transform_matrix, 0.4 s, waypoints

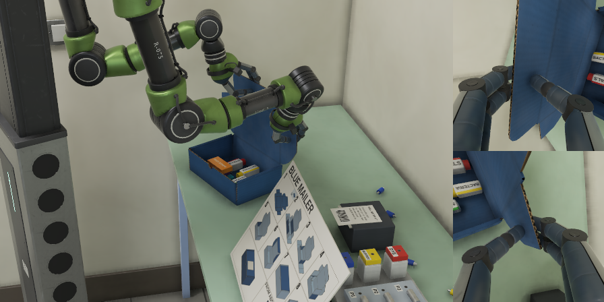R 559 -158 188, 50 39 -77, 87 -25 43, 3, tips 0 -13 146, 12 6 147, -12 8 148. L 534 12 280, 75 -11 -65, -66 -6 -75, 7, tips 0 10 145, 12 -15 147, -12 -12 147. Base. Camera -459 -1439 1043, 47 74 -48, 85 -53 0
right matrix: 0.026 0.866 0.500 0.559 0.888 -0.250 0.387 -0.158 0.460 0.434 -0.775 0.188; gripper: 0.003; thumb: 0.000 -0.013 0.146; index: 0.012 0.006 0.147; middle: -0.012 0.008 0.148
left matrix: -0.047 -0.662 0.748 0.534 -0.992 -0.060 -0.114 0.012 0.120 -0.747 -0.654 0.280; gripper: 0.007; thumb: 0.000 0.010 0.145; index: 0.012 -0.015 0.147; middle: -0.012 -0.012 0.147
base: 0.000 0.000 0.000

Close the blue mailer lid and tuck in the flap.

right matrix: 0.026 0.865 0.501 0.559 0.888 -0.251 0.386 -0.158 0.460 0.434 -0.775 0.188; gripper: 0.000; thumb: 0.000 0.015 0.130; index: 0.012 -0.012 0.136; middle: -0.012 -0.012 0.136
left matrix: -0.122 -0.399 0.909 0.510 -0.993 0.046 -0.113 0.009 0.003 -0.916 -0.402 0.235; gripper: 0.000; thumb: 0.000 -0.004 0.138; index: 0.012 -0.001 0.141; middle: -0.012 0.001 0.141
